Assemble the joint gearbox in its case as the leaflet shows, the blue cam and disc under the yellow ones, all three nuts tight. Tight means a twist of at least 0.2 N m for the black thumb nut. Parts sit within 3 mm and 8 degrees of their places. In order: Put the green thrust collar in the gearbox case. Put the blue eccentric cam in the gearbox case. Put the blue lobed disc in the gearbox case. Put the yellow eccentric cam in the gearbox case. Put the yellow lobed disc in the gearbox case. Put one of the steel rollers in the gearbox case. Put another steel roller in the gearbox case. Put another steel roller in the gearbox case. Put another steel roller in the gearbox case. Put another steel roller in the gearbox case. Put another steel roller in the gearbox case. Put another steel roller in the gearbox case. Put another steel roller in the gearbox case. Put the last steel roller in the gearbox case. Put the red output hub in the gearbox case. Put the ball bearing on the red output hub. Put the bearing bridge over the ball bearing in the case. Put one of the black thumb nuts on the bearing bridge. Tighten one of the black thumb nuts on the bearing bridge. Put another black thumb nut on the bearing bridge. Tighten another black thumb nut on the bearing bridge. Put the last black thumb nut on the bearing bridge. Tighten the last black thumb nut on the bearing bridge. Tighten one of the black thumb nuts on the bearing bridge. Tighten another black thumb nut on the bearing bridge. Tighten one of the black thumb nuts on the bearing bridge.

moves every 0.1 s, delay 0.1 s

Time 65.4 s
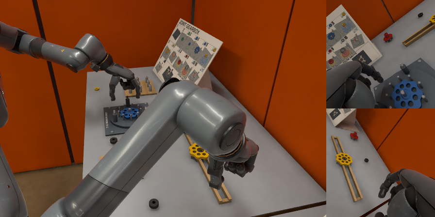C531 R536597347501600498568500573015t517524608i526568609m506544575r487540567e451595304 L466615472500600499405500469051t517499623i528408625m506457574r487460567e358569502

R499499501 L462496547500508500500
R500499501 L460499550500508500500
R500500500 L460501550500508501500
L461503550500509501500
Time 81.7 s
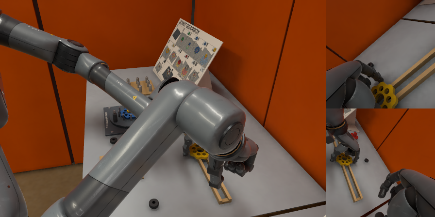C531 R536597348502600498568500573015t517524608i526568609m506544575r487540567e451595304 L534631406500600500402500480046t517496625i527410626m506456574r487459566e431570449

Lt500500499i500498499r500500501
hold
Lt500496500i500503500m500499500
Lt500496500i500504500
Lt500496500
Lt500496500i500503500
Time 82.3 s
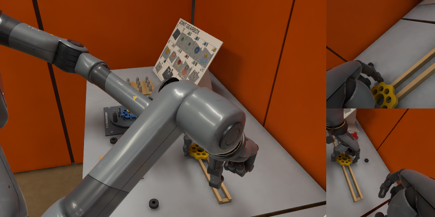C531 R536597348502600498568500573015t517524608i526568609m506544575r487540567e451595304 L534631406500600500402500480044t517494624i527410625m506456575r487460567e431570449

hold
Lt500489500i499510500m500500498r500500498
Lt501481499i499519499m500500497r500500497
Lt501480499i498521499m500500497r500500497
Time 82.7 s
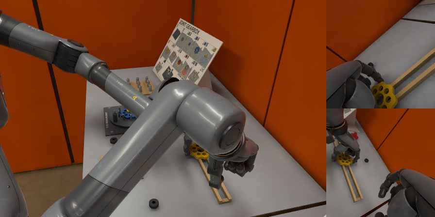C531 R536597348502600498568500573015t517524608i526568609m506544575r487540567e451595304 L534631406500600500402500480041t516492624i527412625m506456573r487460565e431570449

L499496500500501500500t503479498i499521498m500500497r500500497
L498491502m500500497r500500497e502493510
L492483508t504479498m500500497r500500497e501488523
L484477515501501500500m500500497r500500497e495489535
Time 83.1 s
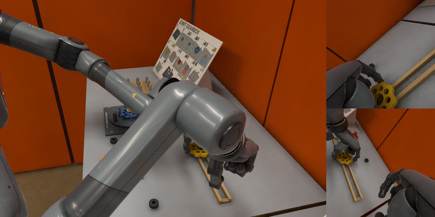C531 R536597347502600498568500573015t517524608i526568609m506544575r487540567e451595304 L533628407500600500402500481040t515491624i527413625m506456570r487460562e432569451

L473469524501502500500
L463463532501503501500t504479498m500500497r500499497e477498552
L456462538502504501500
L452465541502504501500m500500497
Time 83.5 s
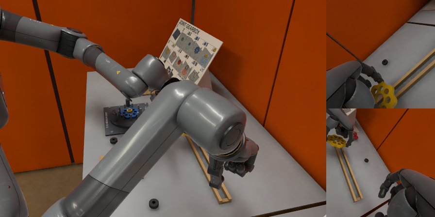C531 R536597348501600498568500573015t517524608i526568609m506544575r487540567e451595304 L517612421500600503401501485040t515491624i527413625m506456566r487459558e422566475

L451473541502504501500t504479498r500499499
L452482540503504502500e458490544
L452494541503504502500
L451506543502504501500
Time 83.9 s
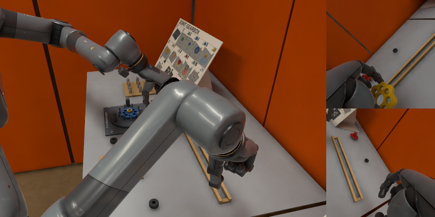C531 R536597348501600498568500573015t517524608i526568609m506544575r487540567e451595304 L497604438500600506400501491040t516491624i527413625m506456564r487458557e403563495

L452519542502504501500
L455528539502504501500
L462532532502503501500
L471530524502502501500e464497508
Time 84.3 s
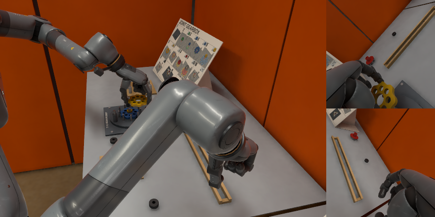C531 R536597348502600498568500573015t517524608i526568609m506544575r487540567e451595304 L477615455500600509400501496040t516491624i527413625m506456564r487458557e379563504

L483523514
L492515507500501501500
hold
L499502500
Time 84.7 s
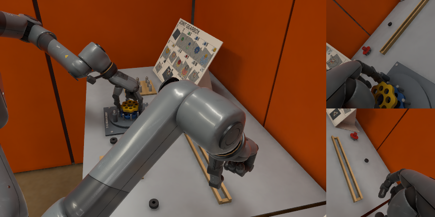C531 R536597348502600498568500573015t517524608i526568609m506544575r487540567e451596304 L473622459500599510400500498040t516491624i527413625m506456564r487458557e373563505

hold
hold
hold
L500500501499498500500
L499501501497497500500
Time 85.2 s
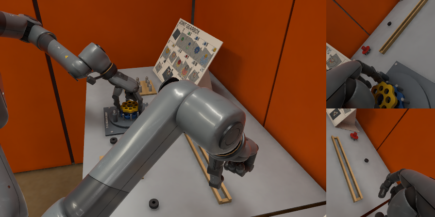C531 R536597348502600498568500573015t517524608i526568609m506544575r487540567e451596304 L473622459500600509400500497040t516491624i527413625m506456564r487458557e373563505

L498502501496496500500
L498501501496496499500
L499502501t505479498i498521498m500499499r500499499
L499505500
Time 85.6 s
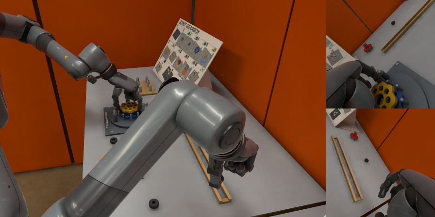C531 R536597348502600498568500573015t517524608i526568609m506544575r487540567e451596304 L472623459500600504400500492041t516491624i527413625m506455564r486458557e371564505

L500506500
L500506500
L500505500
L500504500
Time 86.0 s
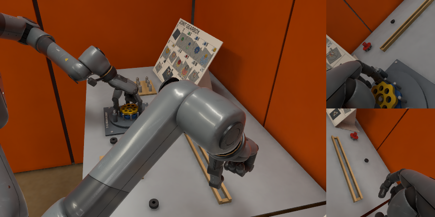C531 R536597348502600498568500573015t517524608i526568609m506544575r487540567e451596304 L472625459500600504400500492041t518492624i527413625m506455563r486457556e371565504

L500504500
L500504500
L500502500
hold
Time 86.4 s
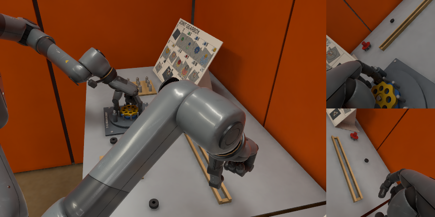C531 R536597348502600498568500573015t517524608i526568609m506544575r487540567e451596304 L472626459500600504400500492041t518492624i527413625m506455563r486457556e371566504

hold
Lt502479498i498520499
Lt501490500i499509500
Lt501500500i500499500
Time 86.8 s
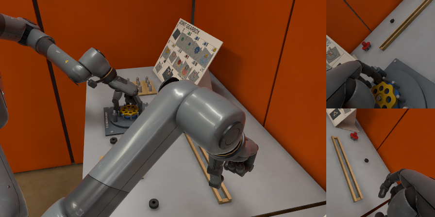C531 R536597348502600498568500573015t517524608i526568609m506544575r487540567e451596304 L472626459500600504400501492041t517492624i527413625m506455563r486457556e371566504

Lt501501500
Lt501502500i500499500
Lt500502500i500499500
Lt500503500i500497500
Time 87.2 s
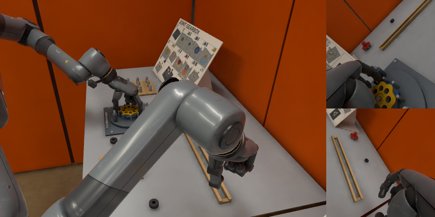C531 R536597348502600498568500573015t517524608i526568609m506544575r487540567e451596304 L472626459500600504400500492045t517494624i527410625m506455563r486457556e371566504

Lt500503500i500497500
Lt500503500m500501502r500501502
Lt500503500m500501505r500501505
Lm500500506r500501505
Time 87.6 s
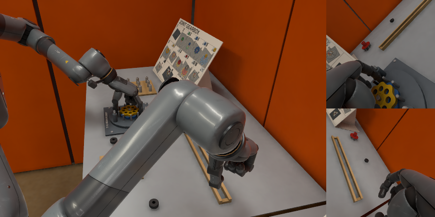C531 R536597348502600498568500573015t517524608i526568609m506544575r487540567e451596304 L472627459500600504400500492049t517497624i528408625m506455564r486457557e371566504

L500497500m500500506r500501505
L500493500t500501500m500500505r500501505
L500488501m500501505r500501504
L499483504t500501500r500501503
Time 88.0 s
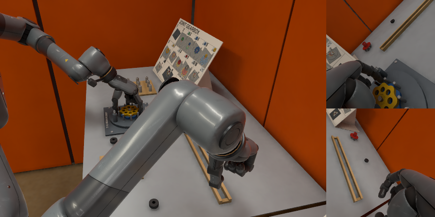C531 R536597348502600498568500573015t517524608i526568609m506544575r487540567e451596304 L472624459500600504400500492051t517499624i528408625m506456573r487459565e371565505

L498483512500501500500
L498488523499502500500r500500501
L497495536499503501500r500500501
L496499548499503501500
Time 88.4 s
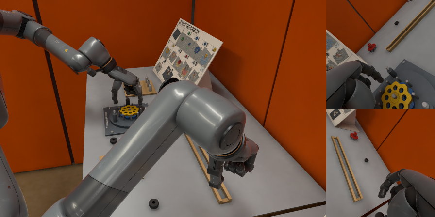C531 R536597348502600498568500573015t517524608i526568609m506544575r487540567e451596304 L471619469500600504400500495051t517500624i528408625m506457574r487460566e366557507

L496500554499504500500m500500501e483472505
L496500557498504500500
L495499557498504500500
L495500555499504500500
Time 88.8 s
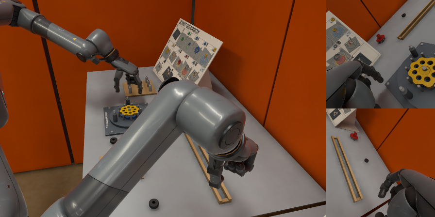C531 R536597348502600498568500573015t517524608i526568609m506544575r487540567e451595304 L469619493500600501400500501051t517500624i528408625m506457575r487460567e359546509

L496501547499503500500
L498501536499502500500
L498503523
L498506512
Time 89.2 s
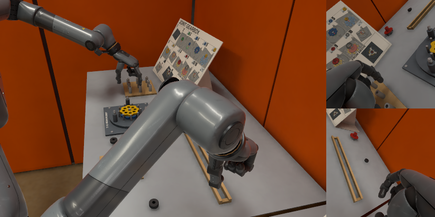C531 R536597348502600498568500573015t517524608i526568609m506544575r487540567e451595304 L468619509500600500400500504051t517500624i528408625m506457575r487460567e359542509

L499506505
L500503501
L500501500501501500500
hold
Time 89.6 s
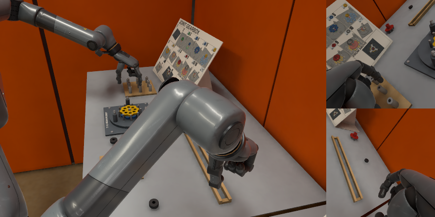C531 R536597348502600498568500573015t517524608i526568609m506544575r487540567e451595304 L467621511500600501400500505051t517500624i528408625m506457575r487460567e359543509

L500500500500500500500
Li500501500
L499500500500500499500t500495500i500506500
L499499499499500496500t500489500i499512500
L499499499499500496500t500489500i499512500
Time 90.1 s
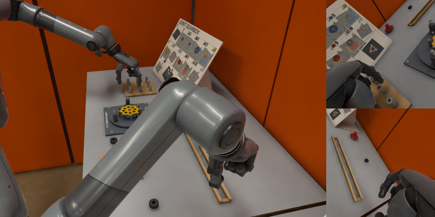C531 R536597348502600498568500573015t517524608i526568609m506544575r487540567e451595304 L467621510502600500400502505043t517495624i527414625m506457575r487460567e358543509

L499500499t500490500i499512500
L500505499500500499500t500491500i499512500
L500511500t500492500i499512500
L500514500t500493500i500505500
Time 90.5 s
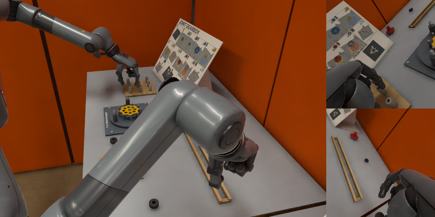C531 R536597348502600498568500573015t517524608i526568609m506544575r487540567e451595304 L467623510504600500400504505023t517483624i526429625m506457575r487460567e358544509

L500512500t500492500i500504500
L500508500t500497499i499507498m500500499
Lt501484496i498520494m500500497r500500498
Lt500497500i500499500m500499500r500501500
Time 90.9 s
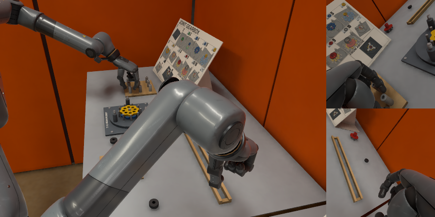C531 R536597348502600498568500573015t517524608i526568609m506544575r487540567e451595304 L467627510504600500400504505014t517477623i525436624m506456575r487460567e359546509

L499500500t500490498i499505499m500500499r500500499
Lt499504502i501490503m500500502r500500501
L500500500m500500501
Lt500505501
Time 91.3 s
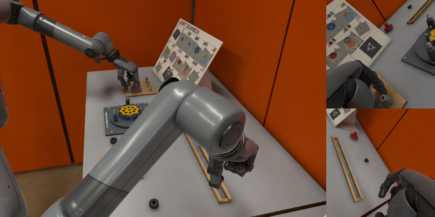C531 R536597348502600498568500573015t517524608i526568609m506544575r487540567e451595304 L467627510504600500400504505010t517472624i525435625m506456575r487460566e359546509

Lt500495500i499504500
Lt500493500
Li499506500
Lt500495500i499506500
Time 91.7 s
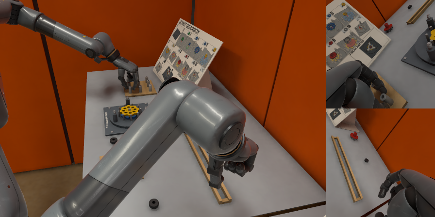C531 R536597348502600498568500573015t517524608i526568609m506544575r487540567e451595304 L467627510504600500400504505004t517468624i525439625m506456575r487460567e359546509

Lt500498499i500502499
Lt501495498i500505498m500500499r500500499
Lt501491497i499509496m500500497r500500497
Lt501490497i499510497
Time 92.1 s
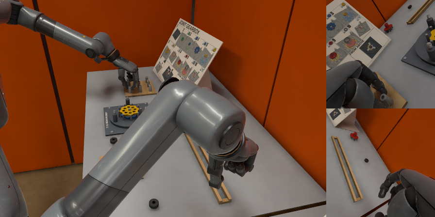C531 R536597348502600498568500573015t517524608i526568609m506544575r487540567e451595304 L467627510504600500400504505001t516466623i525441625m506456574r487460565e359546509

Lm500500497r500500497
Lm500500497r500500497
Lt503491498m500500497r500500497
Lm500500497r500500497
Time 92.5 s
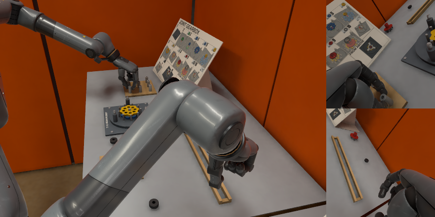C531 R536597348502600498568500573015t517524608i526568609m506544575r487540567e451595304 L467627510504600500400504505000t515465623i525441625m506456570r487460561e359546509

hold
Lm500500497r500499497
hold
Lm500500497r500499498
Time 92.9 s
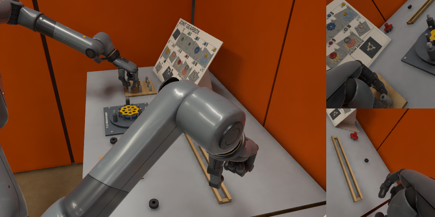C531 R536597348502600498568500573015t517524608i526568609m506544575r487540567e451595304 L467627510504600500400504505000t516465623i525441625m506456566r487459558e359546509

hold
L500498500
L500494500m500499498r500499499
L500487498
L500480494499501500500
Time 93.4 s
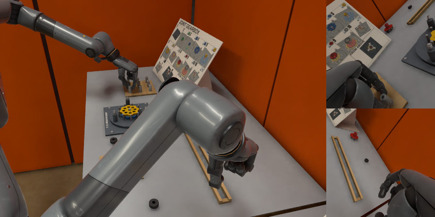C531 R536597348502600498568500573015t517524608i526568609m506544575r487540567e451595304 L467625510504600500400504505001t516465623i525441625m506455564r487458557e358545509

L502474485499503500500
L504470473499504500500
L506472460499506500500e502488501
L507480448499508499500
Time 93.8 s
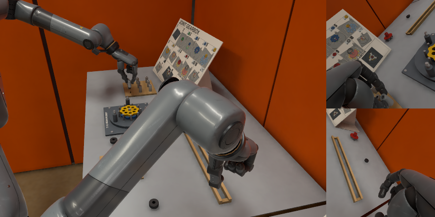C531 R536597348502600498568500573015t517524608i526568609m506544575r487540567e451596304 L469614502505600498401505509001t516465623i525441625m506455563r486458556e357540509

L508487440498510499500
L508494438498510500500
L508499439498510500500
L508501439498510499500
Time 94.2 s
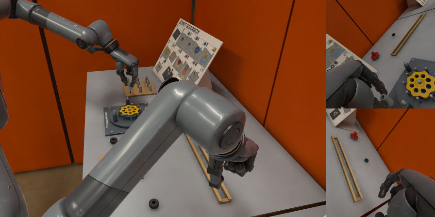C531 R536597348502600498568500573015t517524608i526568609m506544575r487540567e451596304 L472609476505600496403506523001t516465623i525441625m506455563r486458556e363544509

L506506445498509499500
L505514456498507499500
L503517470498505499500
L502515484499503500500
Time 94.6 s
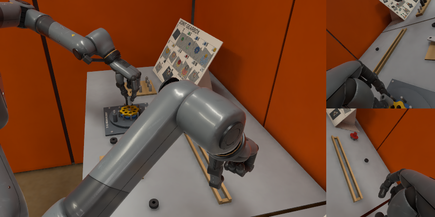C531 R536597347502600498568500573015t517524608i526568609m506544575r487540567e451596304 L474612456505600493406507534001t516465623i525441625m506455563r486458556e370552508

L501510493
hold
hold
hold
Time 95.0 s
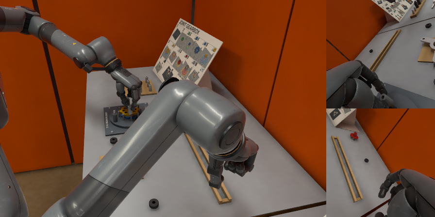C531 R536597348502600498568500573015t517524608i526568609m506544575r487540567e451596304 L475617451505600492407508536001t516465623i525441625m506455563r486458556e372556507

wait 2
L500501501
L501502502
L501503502
L500503500
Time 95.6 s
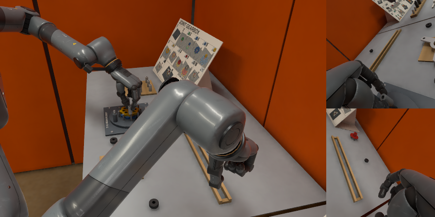C531 R536597348502600498568500573015t517524608i526568609m506544575r487540567e451596304 L475617452505600492407508536001t516465623i525441625m506455563r486458556e372556507

L500504499
L500504499
L500505499
L500505499
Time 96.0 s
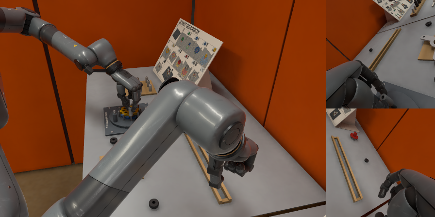C531 R536597348502600498568500573015t517524608i526568609m506544575r487540567e451596304 L475619452505600492407508537001t516465623i525441625m506455563r486458556e373557507

L500506500
L500506500
hold
L500502500501500500500
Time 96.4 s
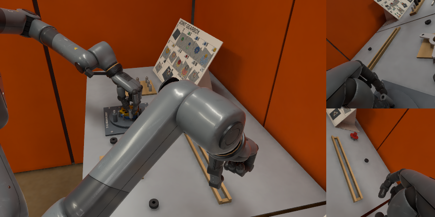C531 R536597348502600498568500573015t517524608i526568609m506544575r487540567e451596304 L475621451505600492407508536001t516465623i525441625m506455563r486458556e373559506

L501502499503500501500
L501503497505500501500
L501502498505500501500t503491497r500499500
L500501499502500500500
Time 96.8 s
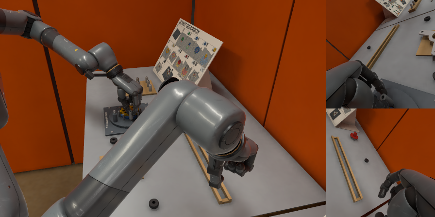C531 R536597348502600498568500573015t517524608i526568609m506544575r487540567e451596304 L475623451504600497407505537001t516466623i525442625m506455563r486458556e375560506

hold
hold
Lt503493498i500506498
Lt501497499i500502499
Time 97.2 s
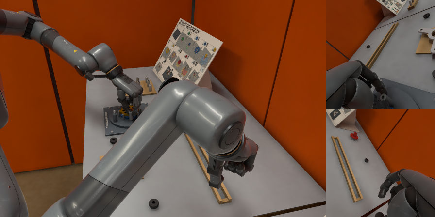C531 R536597348502600498568500573015t517524608i526568609m506544575r487540567e451596304 L476623451504600498407505537001t516466623i525442625m506455563r486457556e374560506

Lt500501500i500499500
Lt500501500i500499500
Lt500502500i500498500
Lt500502500i500498500
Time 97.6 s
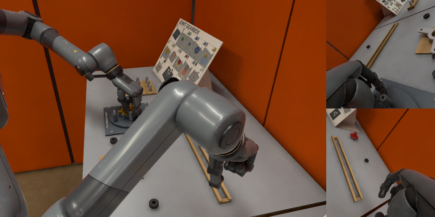C531 R536597348502600498568500573015t517524608i526568609m506544575r487540567e451596304 L476623451504600498407505537004t516468623i525440625m506455563r486457556e374560506

Lt500503500i500497500
hold
Li500498500m500500502r500501501
Lt501501500m500501506r500501505
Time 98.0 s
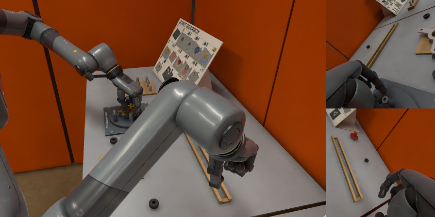C531 R536597348502600498568500573015t517524608i526568609m506544575r487540567e451596304 L476623451504600498407505537008t516471623i525437625m506455563r486457557e375560506

L500499500i500499500m500500506
L500495501m500500506r500501505
L500491503m500500506r500501505e500489503
L500485510500498500500r500501504e498484504
